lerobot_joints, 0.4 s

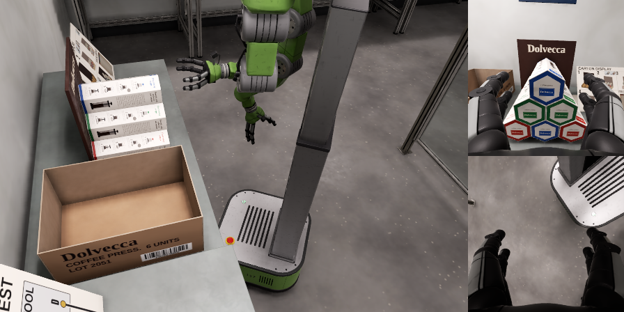R joints 26 -17 8 55 5 -77 -49, 125 -293 630, -39 -10 -92, 52 79 -31, 126, tips 18 -74 147, 18 74 147, -18 74 147, -18 -74 147. L joints -71 4 36 29 43 133 -28, 426 -64 1032, 83 55 6, 55 -83 1, 120, tips 18 69 147, 18 -68 147, -18 -68 147, -18 68 147. Torso joints 844. Base. Camera -79 1044 1821, 17 -68 -72, -96 -29 5
{"right_j1.pos": 26.1, "right_j2.pos": -16.7, "right_j3.pos": 8.1, "right_j4.pos": 54.8, "right_j5.pos": 5.1, "right_j6.pos": -77.3, "right_j7.pos": -48.9, "right_grip.pos": 100, "right_thumb_x.pos": 18.4, "right_thumb_y.pos": -73.9, "right_thumb_z.pos": 146.7, "right_index_x.pos": 18.4, "right_index_y.pos": 73.7, "right_index_z.pos": 146.7, "right_middle_x.pos": -18.4, "right_middle_y.pos": 73.7, "right_middle_z.pos": 146.7, "right_ring_x.pos": -18.4, "right_ring_y.pos": -73.7, "right_ring_z.pos": 146.7, "left_j1.pos": -71.1, "left_j2.pos": 4.3, "left_j3.pos": 36.5, "left_j4.pos": 28.7, "left_j5.pos": 43.4, "left_j6.pos": 132.7, "left_j7.pos": -28.0, "left_grip.pos": 96, "left_thumb_x.pos": 18.2, "left_thumb_y.pos": 68.7, "left_thumb_z.pos": 147.1, "left_index_x.pos": 18.4, "left_index_y.pos": -67.7, "left_index_z.pos": 147.0, "left_middle_x.pos": -18.4, "left_middle_y.pos": -67.7, "left_middle_z.pos": 146.9, "left_ring_x.pos": -18.4, "left_ring_y.pos": 68.2, "left_ring_z.pos": 147.0, "t1.pos": 844.5, "forward.pos": 0.0, "left.pos": 0.0, "turn_left.pos": 0.0}

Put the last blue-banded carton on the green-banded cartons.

{"right_j1.pos": 26.1, "right_j2.pos": -16.4, "right_j3.pos": 7.2, "right_j4.pos": 55.7, "right_j5.pos": 5.2, "right_j6.pos": -77.6, "right_j7.pos": -48.9, "right_grip.pos": 100, "right_thumb_x.pos": 18.4, "right_thumb_y.pos": -73.8, "right_thumb_z.pos": 146.7, "right_index_x.pos": 18.4, "right_index_y.pos": 73.6, "right_index_z.pos": 146.7, "right_middle_x.pos": -18.4, "right_middle_y.pos": 73.6, "right_middle_z.pos": 146.7, "right_ring_x.pos": -18.4, "right_ring_y.pos": -73.6, "right_ring_z.pos": 146.7, "left_j1.pos": -72.0, "left_j2.pos": 4.1, "left_j3.pos": 38.6, "left_j4.pos": 26.9, "left_j5.pos": 41.8, "left_j6.pos": 135.0, "left_j7.pos": -29.9, "left_grip.pos": 96, "left_thumb_x.pos": 18.2, "left_thumb_y.pos": 68.8, "left_thumb_z.pos": 147.2, "left_index_x.pos": 18.4, "left_index_y.pos": -67.7, "left_index_z.pos": 147.1, "left_middle_x.pos": -18.4, "left_middle_y.pos": -68.0, "left_middle_z.pos": 146.9, "left_ring_x.pos": -18.4, "left_ring_y.pos": 68.6, "left_ring_z.pos": 147.0, "t1.pos": 844.1, "forward.pos": 0.0, "left.pos": -0.1, "turn_left.pos": 0.0}
